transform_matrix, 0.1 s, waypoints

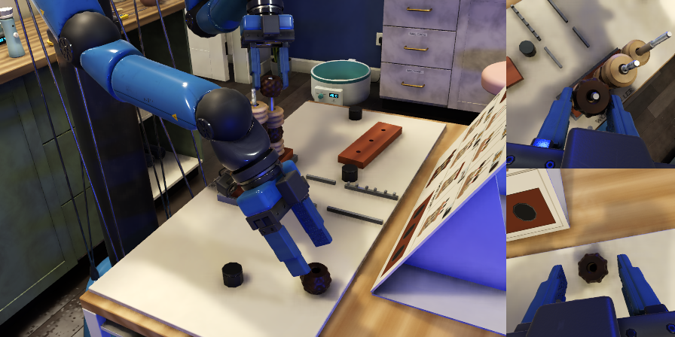R 751 -170 72, 53 14 -84, 26 -97 0, 62. L 463 57 184, 40 -38 -83, -57 -82 10, 42. Base. Camera 1149 -620 559, -64 58 -50, 70 71 -7
right matrix: 0.810 0.258 0.527 0.751 0.215 -0.966 0.141 -0.170 0.545 -0.001 -0.838 0.072; gripper: 0.062
left matrix: 0.719 -0.566 0.404 0.463 -0.428 -0.818 -0.384 0.057 0.547 0.103 -0.830 0.184; gripper: 0.042
base: 0.000 0.000 0.000

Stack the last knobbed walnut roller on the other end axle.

right matrix: 0.809 0.258 0.528 0.751 0.220 -0.966 0.134 -0.170 0.545 0.008 -0.838 0.068
left matrix: 0.714 -0.570 0.408 0.462 -0.431 -0.816 -0.386 0.057 0.552 0.100 -0.828 0.183; gripper: 0.033
